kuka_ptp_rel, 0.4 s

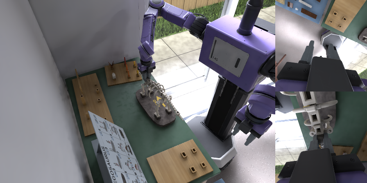R joints 131 71 41 123 -58 -90 -9, 414 -300 952, -1 -1 -100, 99 -14 -1, 17. L joints 147 61 49 104 -24 -118 75, 459 319 1151, 0 0 -100, 0 -100 0, 40. Torso joints 772. Base. Camera 967 418 1822, -38 -56 -74, -80 59 -4

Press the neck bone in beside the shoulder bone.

R: PTP_REL {A1 -0.57, A2 -0.43, A3 -0.19, A4 -0.17, A5 -0.59, A6 0.63, A7 -0.08}
R: GRIP(32.0)
L: PTP_REL {A1 -0.05, A2 -0.04, A3 0.01, A4 -0.06, A5 -0.01, A6 0.02, A7 -0.04}
